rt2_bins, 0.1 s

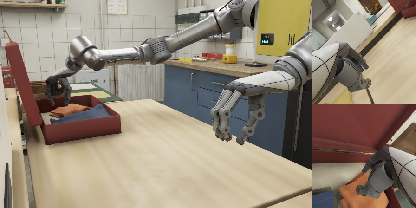R 814 -389 64, 0 0 -100, 82 -57 0, 22, tips 14 24 134, 17 77 135, 7 47 80, -11 43 71. L 533 312 123, 34 2 -94, -93 18 -33, 26, tips 15 -30 134, 25 -72 135, 6 -72 135, -11 -72 132. Base. Camera 867 747 311, -36 -90 -23, -93 37 -1

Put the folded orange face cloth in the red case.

0 128 128 127 128 127 116 204 128 131 128 128 126 128 128 128 128 128 128 128 128 128 128 128 128 128 191 128 128 128 128 128 128 128 128 128 128 128 128 128 128 128
